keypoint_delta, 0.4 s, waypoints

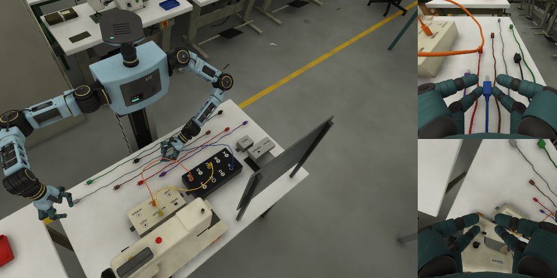R -501 1009 332, 25 97 -8, 30 0 95, 20, tips 19 -19 109, 19 18 108, -19 21 131, -19 -21 131. L -173 1239 700, -68 50 -53, -62 0 79, 24, tips 19 20 109, 19 -20 109, -19 -13 131, -19 13 130. Base. Camera 1306, 5 83 56, 100 -6 0

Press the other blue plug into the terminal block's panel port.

R500500500498500496501500505t500500500i500500501m500500500r500500500 L515421520506495486506504500t500500500i500500500m500516494r500485494 B500500500
